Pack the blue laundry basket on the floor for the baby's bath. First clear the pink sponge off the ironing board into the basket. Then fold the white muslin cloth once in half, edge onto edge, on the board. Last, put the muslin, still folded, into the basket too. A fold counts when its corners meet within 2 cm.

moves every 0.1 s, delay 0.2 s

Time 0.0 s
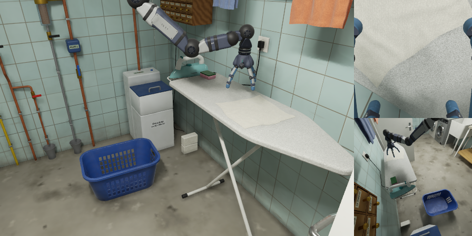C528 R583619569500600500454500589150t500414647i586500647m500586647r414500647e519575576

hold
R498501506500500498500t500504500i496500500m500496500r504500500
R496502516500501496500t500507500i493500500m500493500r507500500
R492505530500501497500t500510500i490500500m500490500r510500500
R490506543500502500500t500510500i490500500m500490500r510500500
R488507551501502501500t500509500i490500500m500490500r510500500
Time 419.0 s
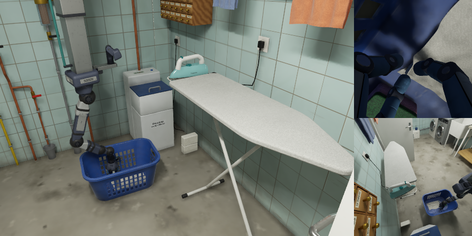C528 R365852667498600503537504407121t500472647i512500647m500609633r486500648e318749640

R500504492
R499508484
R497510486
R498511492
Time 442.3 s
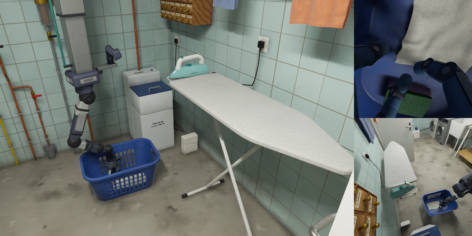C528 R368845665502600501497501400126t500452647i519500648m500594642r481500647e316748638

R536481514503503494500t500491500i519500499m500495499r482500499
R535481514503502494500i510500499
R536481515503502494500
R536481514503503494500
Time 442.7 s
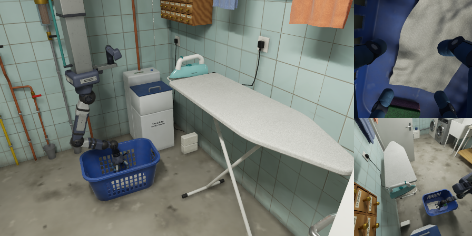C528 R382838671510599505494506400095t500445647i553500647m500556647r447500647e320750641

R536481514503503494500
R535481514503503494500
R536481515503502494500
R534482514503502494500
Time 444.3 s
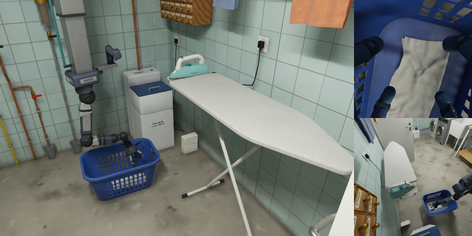C528 R411822682527596512488515402100t500442647i558500647m500558647r454500650e333754648

Rr511500499
Rr511500499
Rr511500498
Rr511500498
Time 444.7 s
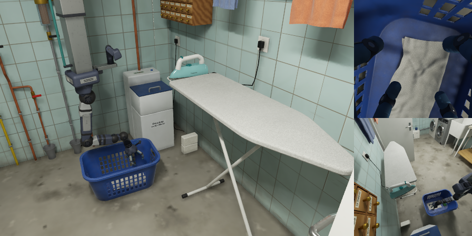C528 R411822682527596512488515402100t500442647i558500647m500558647r468500650e333754648

R498502499499499500500r511500498
R489510493496495501500r508500498
R480518486494491503500
R475522482493490504500
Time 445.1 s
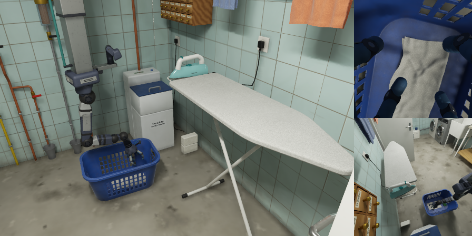C528 R411822682527596511489515402100t500442647i558500647m500558647r479500648e333754648

R474524482492489504500
R475523483492489504500
R475523483492489505500
R474523482493489505500
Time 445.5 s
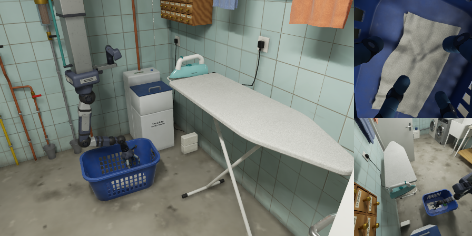C528 R401831675521598505503505400100t500442647i558500647m500558647r483500647e329753645

R474523482494489505500
R474523482494489506500
R475523483494489506500
R476523483495489506500
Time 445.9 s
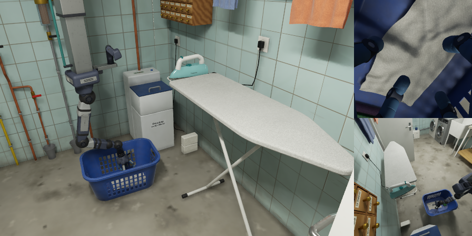C528 R388843667512599497521494402100t500442647i558500647m500558647r484500647e326752642

R477521484496490506500
R484513490
R494505496499498501500
hold
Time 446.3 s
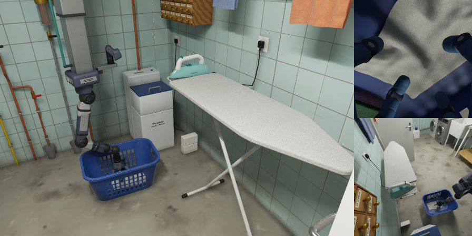C528 R378852660505600492536490407100t500442647i558500647m500558647r484500647e325752642

hold
hold
hold
R500504500
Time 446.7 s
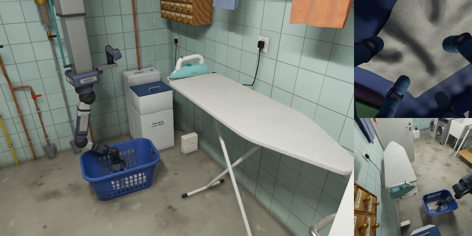C528 R378852659505599491537490408100t500442647i558500647m500558647r484500647e325752642

R501509500
R501511501
R500511501
R500511500
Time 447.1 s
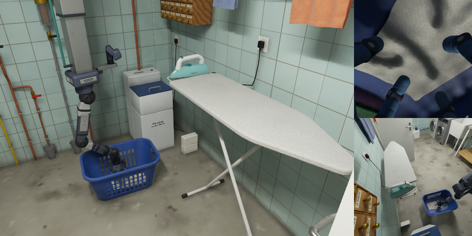C528 R378855659505599491537490408100t500442647i558500647m500558647r484500647e326752643

R500511499
hold
R500502501
R499501500
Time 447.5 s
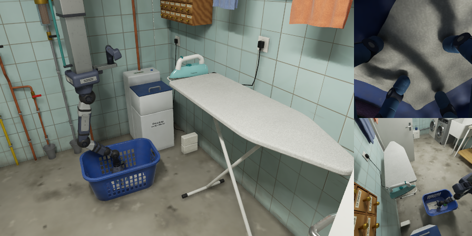C528 R378859659505599491537490408100t500442647i558500647m500558647r484500647e328753645

hold
hold
R496500497
R493500495
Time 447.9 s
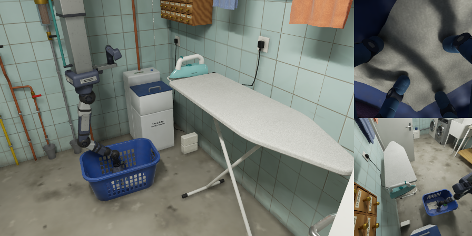C528 R378859659505600491537490408100t500442647i558500647m500558647r484500647e329753645

R492501494
R492501494
R492500493
R491500493
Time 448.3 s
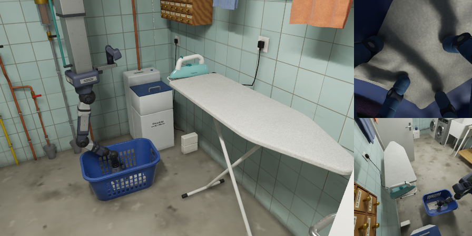C528 R375859657505600492537490408100t500442647i558500647m500558647r484500647e327752644

R491501493
R492501494
R492500494
R492500493
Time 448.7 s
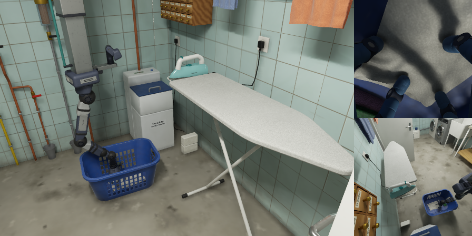C528 R371859655505600492537490408100t500442647i558500647m500558647r484500647e322751644

hold
hold
hold
hold
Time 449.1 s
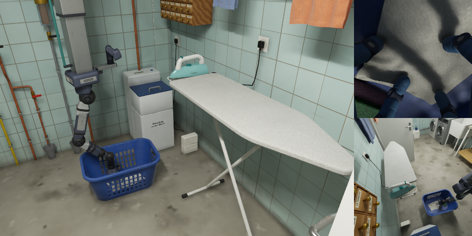C528 R369859653505600491537490408100t500442647i558500647m500558647r484500647e320751644

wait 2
R497501499
R495501497
R493500496
R493500497
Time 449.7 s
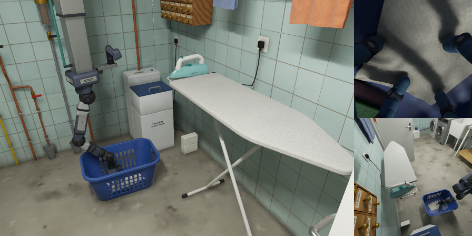C528 R369859653505600491537490408100t500442647i558500647m500558647r484500647e319750644

hold
hold
hold
hold
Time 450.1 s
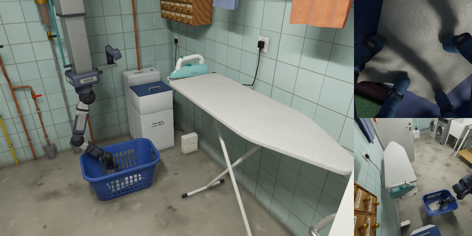C528 R367859652505600491537490408100t500442647i558500647m500558647r484500647e318750644

R500493499
R500486500
R498483502500502500500
R496484504501505501500
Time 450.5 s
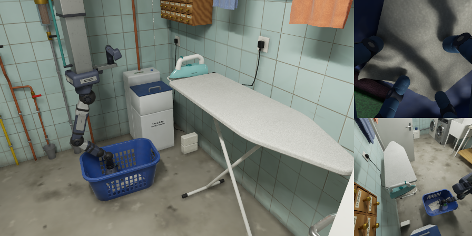C528 R367856652505600491537490408100t500442647i558500647m500558647r484500647e317749643

R494485507503510501500
R492485511505514502500
R490485512506516502500
R491487512506516502500
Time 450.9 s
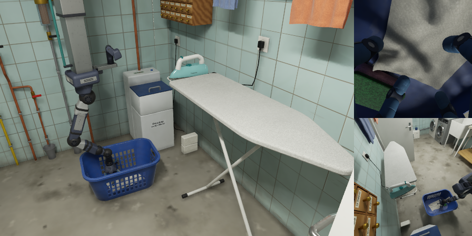C528 R364850655502600495524494403100t500442647i558500647m500558647r484500647e312747641

R494492507503510501500
R498497503
hold
hold
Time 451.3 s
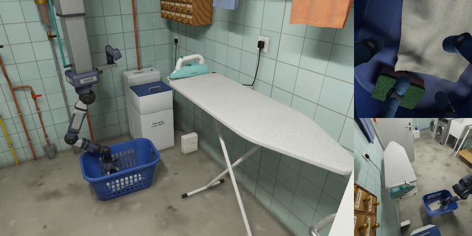C528 R361846658500600499509499400100t500442647i558500647m500558647r484500647e308745642

hold
hold
R506503494501508500500
R512506489501516500500
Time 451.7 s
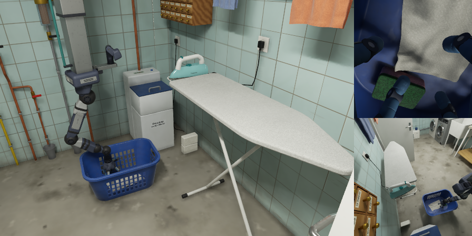C528 R361846658500600499509499400100t500442647i558500647m500558647r484500647e309745642

R515508490500520500500
R516508488499520500500
R515507485499519500500
R514507487500519500500
